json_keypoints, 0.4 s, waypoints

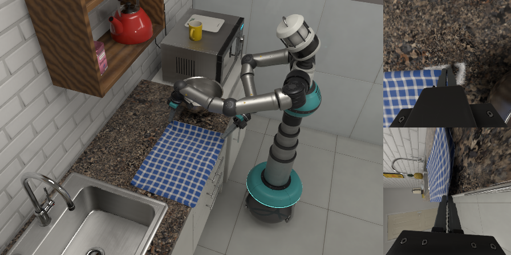R 305 280 938, 45 80 -40, -19 -35 -92, 3. L 607 262 950, 25 6 -97, -4 -100 -7, 2. Camera 8 1523 2241, 25 -67 -70, -93 -36 0
{"right": {"points": [251.5, 184.1, 986.0, 307.2, 284.2, 948.4, 302.9, 276.2, 927.5]}, "left": {"points": [577.7, 254.4, 1065.7, 606.7, 250.8, 948.7, 607.5, 273.1, 950.4]}}

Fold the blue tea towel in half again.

{"right": {"points": [254.7, 176.6, 998.4, 312.6, 275.4, 961.1, 308.8, 268.6, 942.5]}, "left": {"points": [572.9, 262.1, 1084.4, 610.0, 251.6, 970.0, 610.9, 276.1, 970.7]}}
